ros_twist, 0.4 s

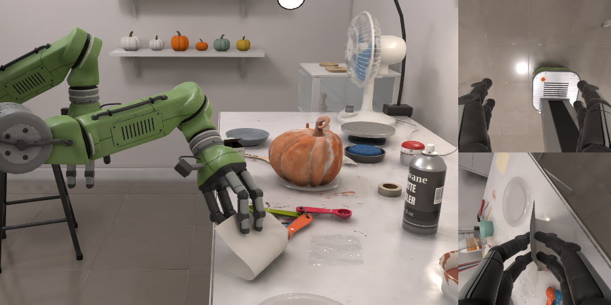R 655 -34 821, 42 -59 -69, -60 39 -70, 0, tips 18 -7 149, 18 8 149, -18 10 148, -18 -6 149. L 329 209 836, 0 0 -100, 0 -100 0, 126, tips 18 74 147, 18 -74 147, -18 -74 147, -18 74 147. Camera 617 -775 1187, 1 95 -30, 100 -1 0

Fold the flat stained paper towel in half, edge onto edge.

right_twist: {linear: {x: -0.042, y: 0.029, z: -0.058}, angular: {x: -0.01, y: -0.03, z: 0.00}}
right_gripper: {position: 0.000}
right_thumb: {thumb_x: 0.000, thumb_y: 0.000, thumb_z: 0.000}
right_index: {index_x: 0.000, index_y: 0.000, index_z: 0.000}
right_middle: {middle_x: 0.000, middle_y: 0.000, middle_z: 0.000}
right_ring: {ring_x: 0.000, ring_y: 0.000, ring_z: 0.000}
left_twist: {linear: {x: 0.000, y: 0.000, z: 0.000}, angular: {x: 0.00, y: 0.00, z: 0.00}}
left_gripper: {position: 0.126}
left_thumb: {thumb_x: 0.000, thumb_y: 0.000, thumb_z: 0.000}
left_index: {index_x: 0.000, index_y: 0.000, index_z: 0.000}
left_middle: {middle_x: 0.000, middle_y: 0.000, middle_z: 0.000}
left_ring: {ring_x: 0.000, ring_y: 0.000, ring_z: 0.000}
